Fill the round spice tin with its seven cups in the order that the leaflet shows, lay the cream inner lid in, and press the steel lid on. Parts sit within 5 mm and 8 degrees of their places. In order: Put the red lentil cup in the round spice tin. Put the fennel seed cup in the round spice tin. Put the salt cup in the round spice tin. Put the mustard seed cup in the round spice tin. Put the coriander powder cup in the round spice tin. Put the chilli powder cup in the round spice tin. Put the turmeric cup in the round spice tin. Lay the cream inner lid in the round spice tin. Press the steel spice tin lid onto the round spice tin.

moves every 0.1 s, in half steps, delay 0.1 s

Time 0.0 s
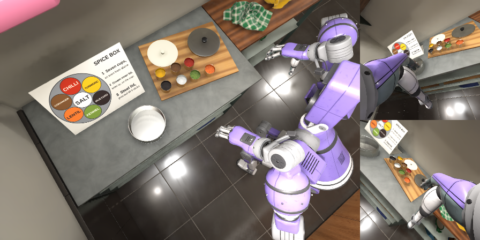C575 R615690360500600500421500561096t515488623i521606624m504606625r487607622e672678399 L559684279500600500579500439096t515512623i521394624m504394625r487393622e596680206

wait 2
L500502500
R500502500e502496501 Le499496496
Re505492503 Le498492494
Re505490505 Le498490492
Re505490505 Le496492493
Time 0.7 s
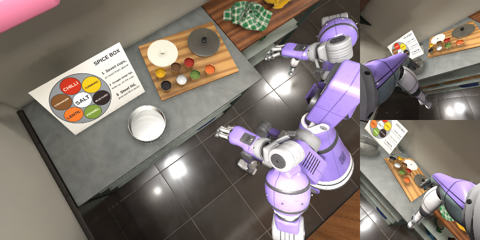C575 R615690360500600500421500561096t515488623i521606624m504606625r487607622e673677400 L559684279500600500579500439096t515512623i521394624m504394625r487393622e596679206

R498502501e505488505 L498502501e497488490
Re508486506 Le497488490
Re508484506 Le497486488
Re508482506 Le495486489
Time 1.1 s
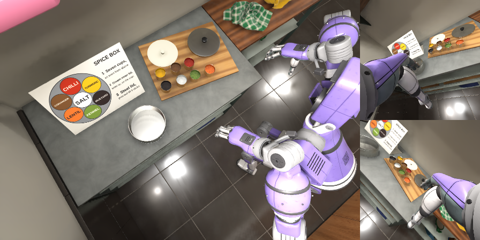C575 R615691360500600500421500561096t515488623i521606624m504606625r487607622e674675401 L559685279500600500579500439096t515512623i521394624m504394625r487393622e596677204

Re510480506 Le494484487
Re510478506 L500502500e494484487
Re510478506 Le494484487
Re510478506 Le495484489
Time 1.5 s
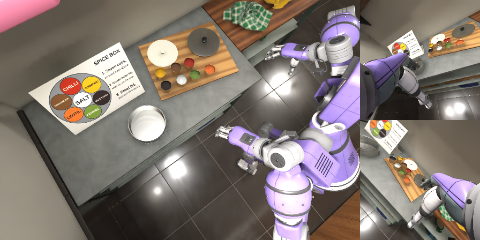C575 R615691360500600500421500561096t515488623i521606624m504606625r487607622e676669402 L559685279500600500579500439096t515512623i521394624m504394625r487393622e595673200

Re508480506 Le494486491
Re507478504 Le494486491
Re507478504 Le494488491
Re507478504 Le494490491
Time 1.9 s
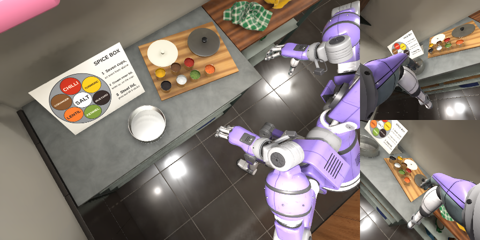C575 R615691360500600500421500561096t515488623i521606624m504606625r487607622e678666403 L559685279500600500579500439096t515512623i521394624m504394625r487393622e594671199

Re507480504 Le492490494
Re505480505 Le492492494
Re505478505 Le492492494
Re505476503 Le491494496
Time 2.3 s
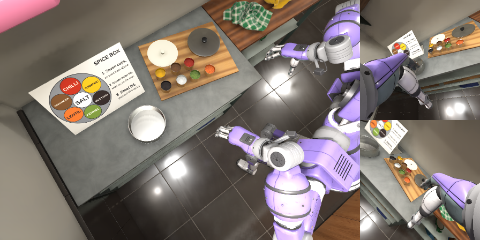C575 R615691360500600500421500561096t515488623i521606624m504606625r487607622e679661404 L559685279500600500579500439096t515512623i521394624m504394625r487393622e592669197

Re507476502 Le489498497
Re507478502 Le489500499
Re505478503 Le490502501
Re505478503 Le488508503
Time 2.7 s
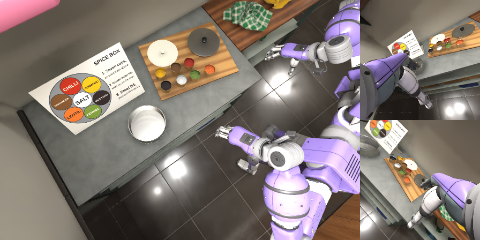C575 R615691360500600500421500561096t515488623i521606624m504606625r487607622e680655404 L559685279500600500579500439096t515512623i521394624m504394625r487393622e590668197

Re504478501 L500498500e489512505
R502500499e504482501 Le489512505
Re504484501 Le493510506
R500498500e504486499 L502498499e496510507
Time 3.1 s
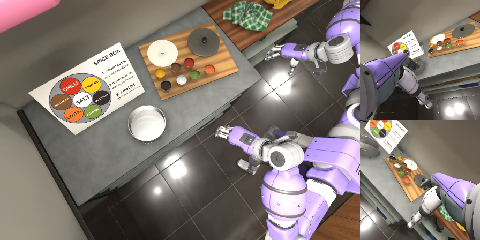C575 R615691360500600500421500561096t515488623i521606624m504606625r487607622e681652405 L559685279500600500579500439096t515512623i521394624m504394625r487393622e588670197

R500498500e502488499 Le495508505
Re502490499
hold
R500500500
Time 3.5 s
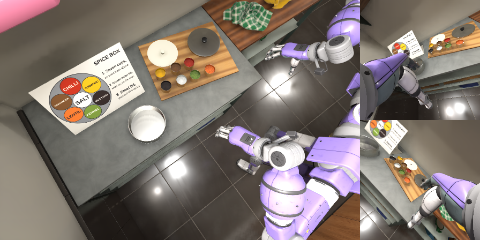C575 R615690360500600500421500561096t515488623i521606624m504606625r487607622e681649404 L559684279500600500579500439096t515512623i521394624m504394625r487393622e587672199

hold
hold
hold
hold
Rm500498500
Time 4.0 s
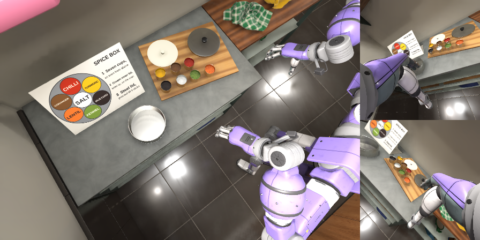C575 R615691360500600500421500561096t515488623i521606624m504606625r487607622e682649404 L559685279500600500579500439096t515512623i521394624m504394625r487393622e587673199

Ri498500500m500481499r500489501
Ri496500500m500456485r500458494
Ri495500500m502444462r502436467
Rm502457456r503448447
Ri498500500m502481468r502476456
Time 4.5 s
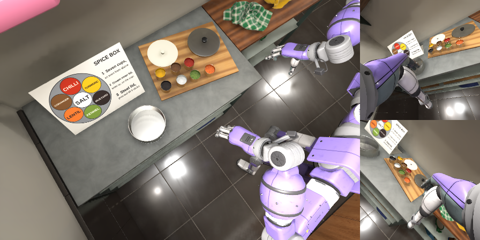C575 R615690360500600500421500561081t515488623i518606624m504563611r488565615e681649404 L559684279500600500579500439096t515512623i521394624m504394625r487393622e587672199

Rm501495486r501496478
Rm500499493r500499493
Rm500500495r500500495
B501501500
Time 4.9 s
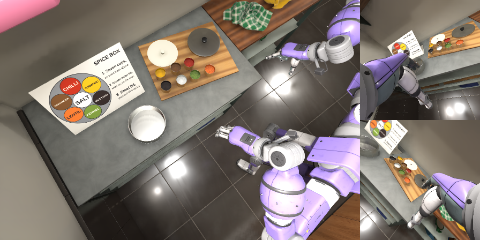C575 R615690360500600500421500561072t515488623i516605624m506543578r490540570e681649404 L559684279500600500579500439096t515512623i521394624m504394625r487393622e587672199

B503503500
B506507501
B509510501
B512514502
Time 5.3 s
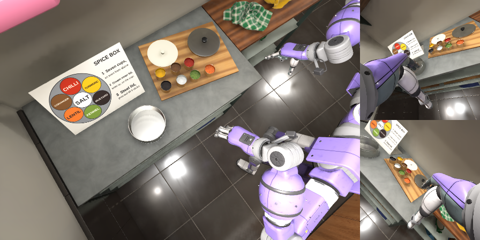C575 R613690360500600500421500561072t515488623i516605624m506544574r490540567e680649404 L558684279500600500579500439096t515512623i521394624m504394625r487393622e585672198

B515517502
B518520503
B520523503
B522526503
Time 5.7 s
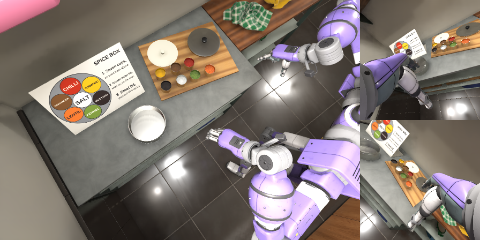C575 R604690358500600500420500561072t515488623i516605624m506544574r490540567e670649402 L548684276500600500580500439096t515512623i521394624m504394625r487393622e577672196

B525528503
B528531503
B529533504
B531535504
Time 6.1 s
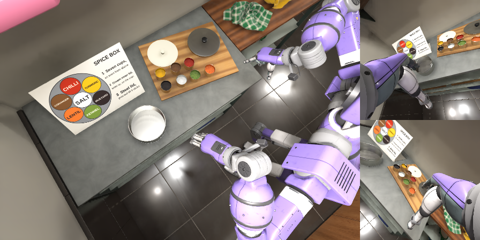C575 R586690354500600500420500560072t515488623i516605624m506544574r490540567e649649398 L531684272500600500580500440096t515512623i521394624m504394625r487393622e558672191

B532537504
B533538504
B535540505
B535540505
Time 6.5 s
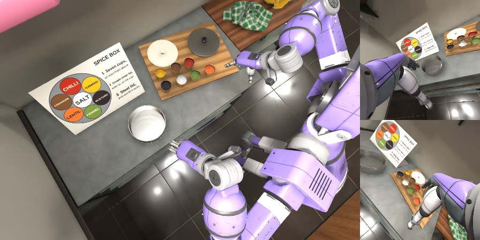C575 R567690349500600500419500559072t515488623i516605624m506544574r490540567e632649395 L514684266500600500581500441096t515512623i521394624m504394625r487393622e543672186

B536540505
B536541505
B536541505
B535540504
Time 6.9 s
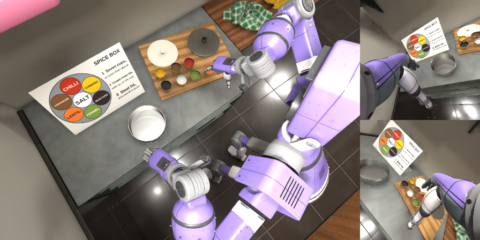C575 R544690343500600500418500558072t515488623i516605624m506544574r490540567e608649390 L491684260500600500582500442096t515512623i521394624m504394625r487393622e523672180

B535540504
B535539505
B533537505
B532536504
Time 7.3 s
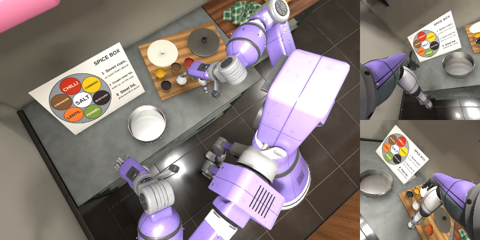C575 R521690337500600500418500557072t515488623i516605624m506544574r490540567e585649384 L470684253500600500582500443096t515512623i521394624m504394625r487393622e502672174

B530534504
B528532504
B526530504
B524527503
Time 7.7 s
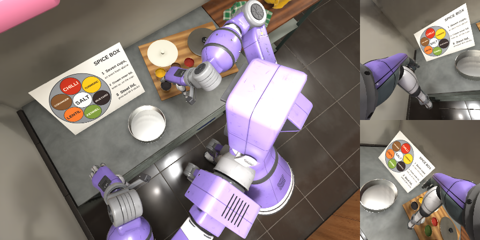C575 R501690331500600500417500556072t515488623i516605624m506544574r490540567e565649380 L451684246500600500583500444096t515512623i521394624m504394625r487393622e484672168

B522525503
B519522502
B517519502
B514515502
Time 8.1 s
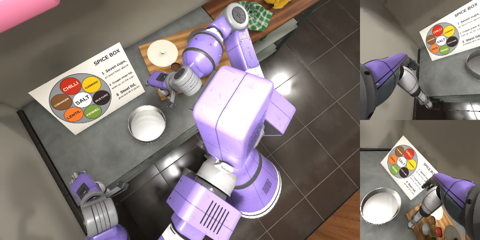C575 R487690327500600500416500555072t515488623i516605624m506544574r490540567e550649376 L437684242500600500584500445096t515512623i521394624m504394625r487393622e471672163

B511512502
B508509501
B505506500
hold
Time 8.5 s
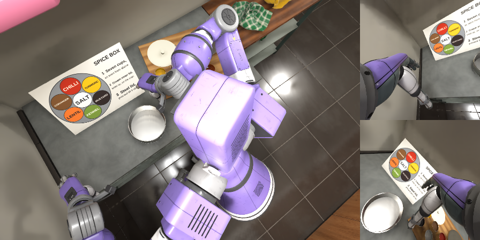C575 R479690324500600500416500554072t515488623i516605624m506544574r490540567e542649374 L430685239500600500584500446096t515512623i521394624m504394625r487393622e465672161

hold
hold
hold
hold
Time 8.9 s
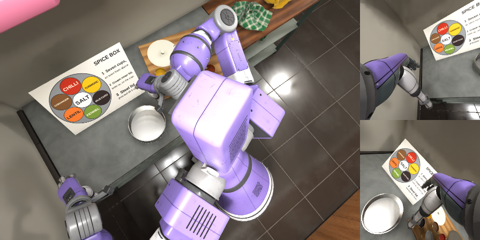C575 R479690324500600500416500555072t515488623i516605624m506544574r490540567e541649374 L430684239500600500584500446096t515512623i521394624m504394625r487393622e464672161

hold
hold
hold
R502504506t500505501i499495501
R505510511t500511501i499489501
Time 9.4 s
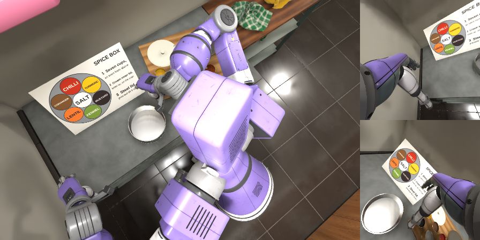C575 R479690324500600500416500555072t515488623i516605624m506544574r490540567e541649374 L429684239500600500584500446096t515512623i521394624m504394625r487393622e464672161

R510520520500502500500t500511501i500489501
R514528529t500506500
R519536538500502500500t500506500i500495500
R523544548500502500500t500505501i500494501r500500499
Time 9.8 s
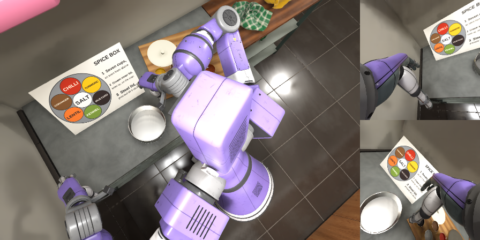C575 R480694328500600500417500555055t515499624i515594625m506544574r490540567e546652376 L429684239500600500584500446096t515512623i521394624m504394625r487393622e464672161

R525550555500504500500t500514501i500485501m500500497r500500497
R530558564500504500500t500501500i500499500m501500500r500500499
R535560567500504500500m500500501r500500501
R540558564500504500500t500495499
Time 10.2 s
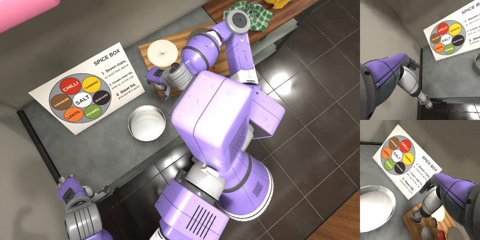C575 R485704340500600500418500557040t515508625i515583626m506544573r490540564e559661379 L429684239500600500584500446096t515512623i521394624m504394625r487393622e464673161

R544554563500504500500i500503500
R548552564500504500500
R556546559500504500500
R561542556500504500500
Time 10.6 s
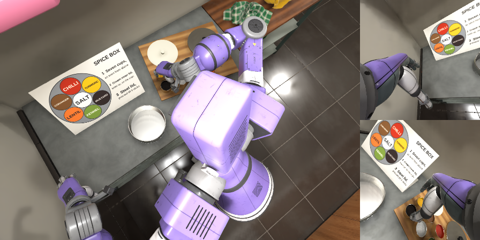C575 R494716353500600500419500559048t515504624i515590626m506544575r490540566e579668379 L429684239500600500584500445096t515512623i521394624m504394625r487393622e464673161

R567538556501504502500
R570532553501504502500
R577528547502504499500
R580524544502504499500
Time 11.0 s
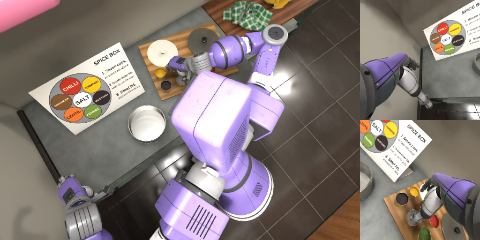C575 R508724365499600500421500561048t515504624i515590626m506544575r490540566e600670372 L429684239500600500584500445096t515512623i521394624m504394625r487393622e464673161

R584522543500504500500e593500437
R584520541500504500500
R581518538500504500500
R583520540499506498500
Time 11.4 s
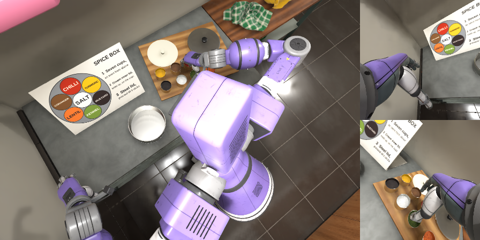C575 R525729374499600500423499563048t515504624i515590626m506544575r490540566e619669360 L429684239500600500584500446096t515512623i521394624m504394625r487393622e464673161

R581518540
R583518540500504500500e547486435
R575522533500504500500e535488447
R566528528500504500500e522490461
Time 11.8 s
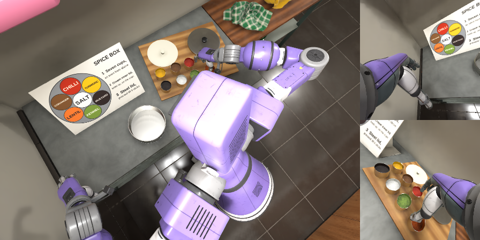C575 R544733383500600500425500566048t515504624i515590626m506544575r490540566e633665343 L429684239500600500584500445096t515512623i521394624m504394625r487393622e464673161

R548532518e514494475
R532532512500502500500
R521524507
R513518503
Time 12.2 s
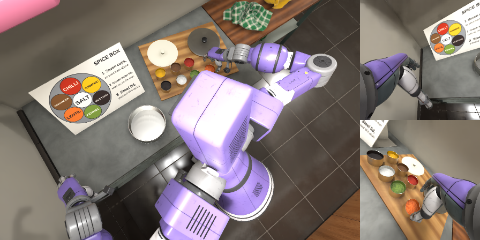C575 R553739386500600500426500567048t515504624i515590626m506544575r490540566e635664340 L429684239500600500584500446096t515512623i521394624m504394625r487393622e464673161

R507508502
hold
hold
hold
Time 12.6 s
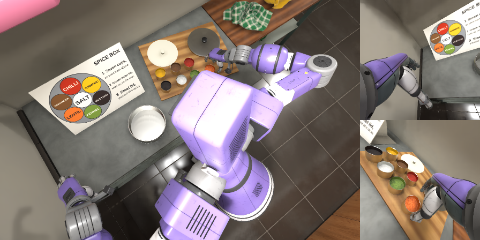C575 R555741387500600500426500567048t515504624i515590626m506544575r490540566e635664339 L429684239500600500584500446096t515512623i521394624m504394625r487393622e464673161

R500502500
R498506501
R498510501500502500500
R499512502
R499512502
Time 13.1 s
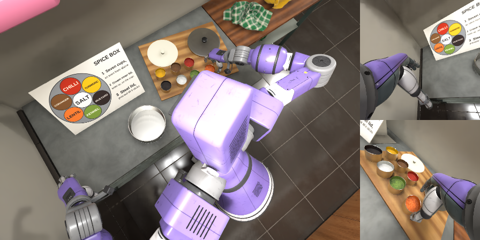C575 R555743387500600500427500568048t515504624i515590626m506544575r490540566e634665340 L429684239500600500584500446096t515512623i521394624m504394625r487393622e464673161

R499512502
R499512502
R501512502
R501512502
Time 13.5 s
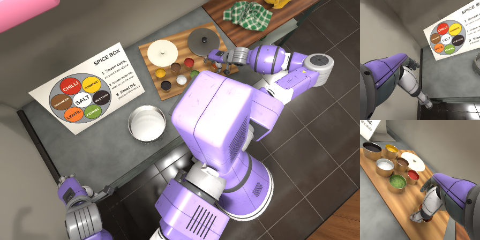C575 R555745388500600500427500568048t515504624i515590626m506544575r490540566e634666341 L429684239500600500584500446096t515512623i521394624m504394625r487393622e464673161

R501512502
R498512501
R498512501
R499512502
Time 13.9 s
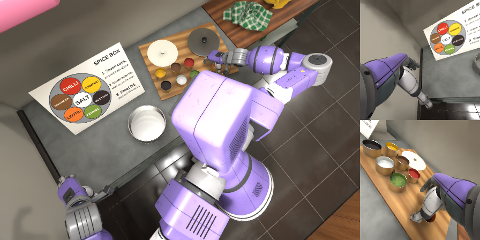C575 R554748388500600500427500568048t515504624i515590626m506544575r490540566e633667342 L429684239500600500584500446096t515512623i521394624m504394625r487393622e464673161

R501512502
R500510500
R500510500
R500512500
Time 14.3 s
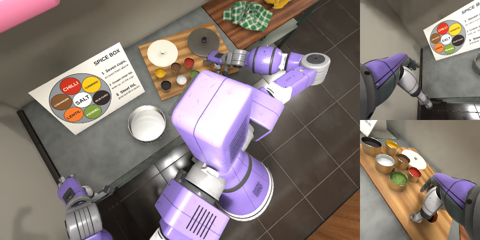C575 R554750388500600500427500568048t515504624i515590626m506544575r490540566e633668343 L429684239500600500584500446096t515512623i521394624m504394625r487393622e464673161

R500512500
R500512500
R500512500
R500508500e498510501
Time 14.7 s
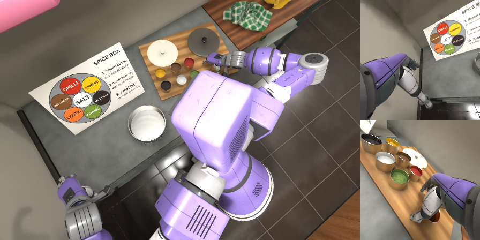C575 R554753388500600500427500568048t515504624i515590626m506544575r490540566e632669344 L429684239500600500584500446096t515512623i521394624m504394625r487393622e464673161

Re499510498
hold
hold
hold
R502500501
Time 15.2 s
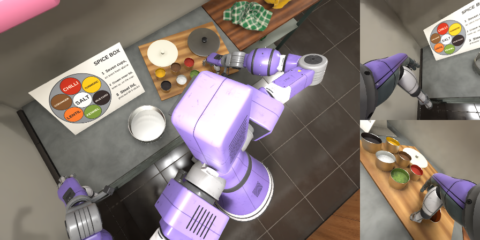C575 R554754388500600500427500568048t515504624i515590626m506544575r490540566e632670344 L429684239500600500584500446096t515512623i521394624m504394625r487393622e464672161

R505500503
R507500502
R509500504
R511498503
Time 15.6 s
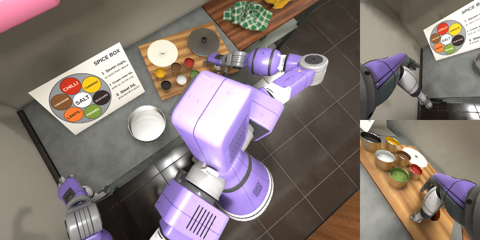C575 R555753389500600500427500568048t515504624i515590626m506544575r490540566e632670344 L429684239500600500584500446096t515512623i521394624m504394625r487393622e464672161

R512498505
R510500506
R510500506
R510500506
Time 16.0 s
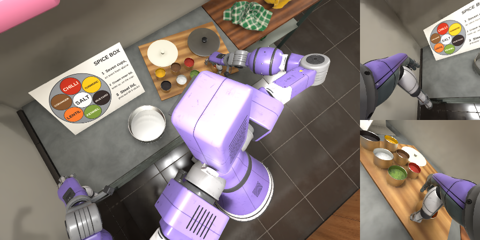C575 R558753390500600500427500568048t515504624i515590626m506544575r490540566e633668343 L429684239500600500584500446096t515512623i521394624m504394625r487393622e464672161

R510500508
R510500508
R508500508
R508500508
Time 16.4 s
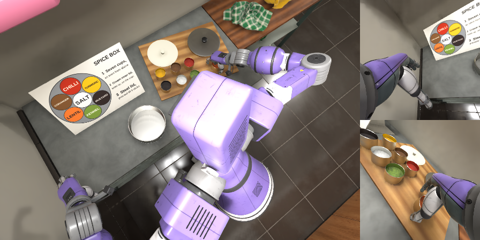C575 R560753391500600500427500568048t515504624i515590626m506544575r490540566e633666343 L429684239500600500584500446096t515512623i521394624m504394625r487393622e464672161

R508500508
R508500508
R506500509
R507500511
